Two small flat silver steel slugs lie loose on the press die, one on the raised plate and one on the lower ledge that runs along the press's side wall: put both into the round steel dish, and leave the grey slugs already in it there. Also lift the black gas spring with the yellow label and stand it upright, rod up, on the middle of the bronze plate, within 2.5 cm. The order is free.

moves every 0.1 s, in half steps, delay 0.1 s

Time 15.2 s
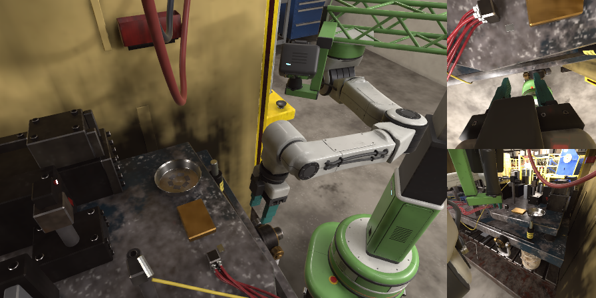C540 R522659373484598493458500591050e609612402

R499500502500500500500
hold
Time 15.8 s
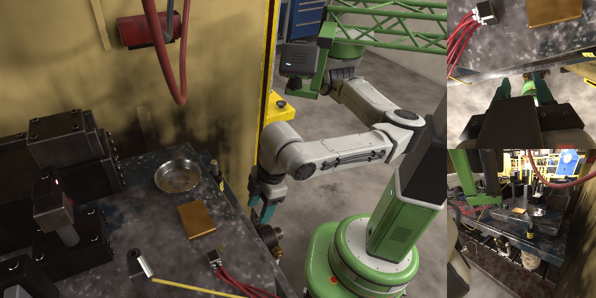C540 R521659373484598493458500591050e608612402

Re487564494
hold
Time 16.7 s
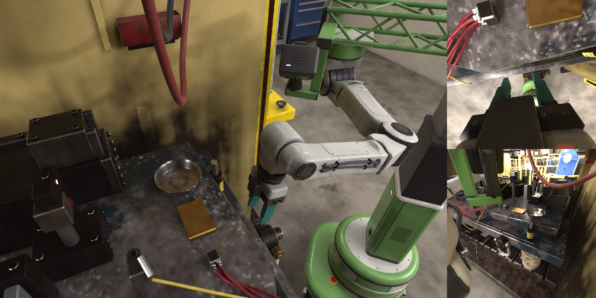C540 R521659373484598493458500591050e607622401

R450520466505500491500
R439524458503500490500
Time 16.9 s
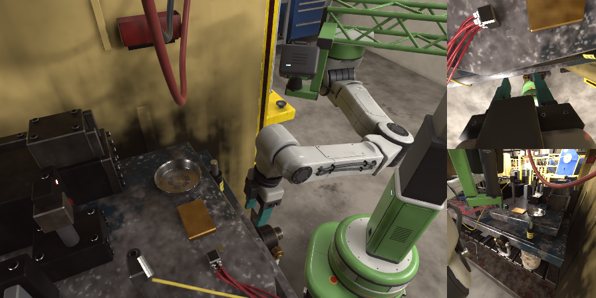C540 R518660371486599494458500591050e602622401

R436534458505500488500
R441542462505500488500
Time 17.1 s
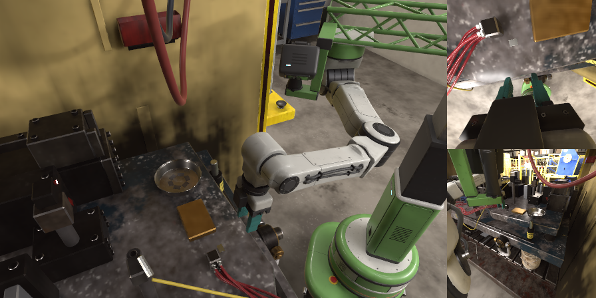C540 R512663367490599496458499591036e592621400

R452546471503500490500
R463544479502500491500
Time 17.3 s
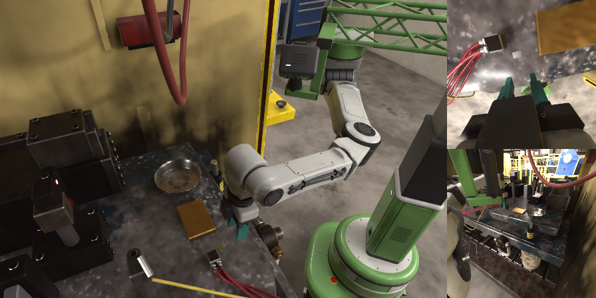C540 R506667363494600498459499591036e581622401

R476536488501498493500
R485524493501498496500
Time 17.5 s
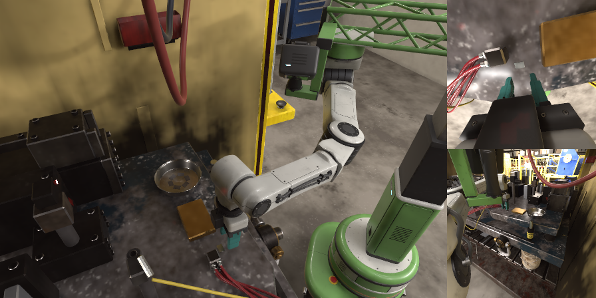C540 R501672360498600500459499591036e573623403

R495512496
R498504499
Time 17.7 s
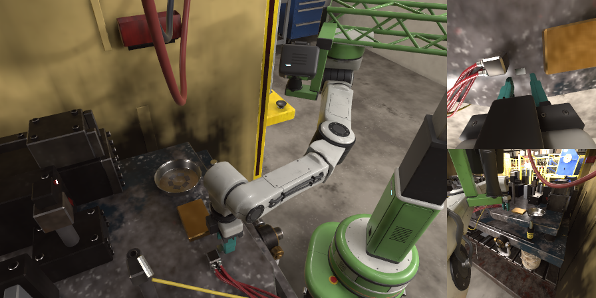C540 R500675360500600500458500591036e569624404

hold
hold
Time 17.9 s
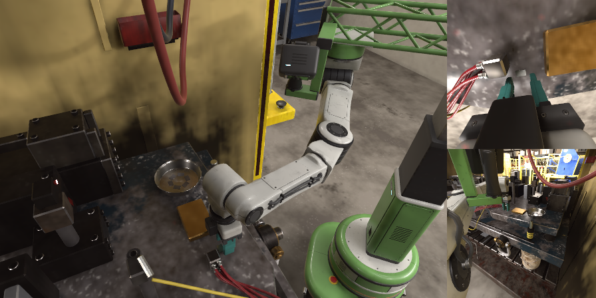C540 R499675359500600500458500591036e569624404

R500500500
R498506499
R496510499
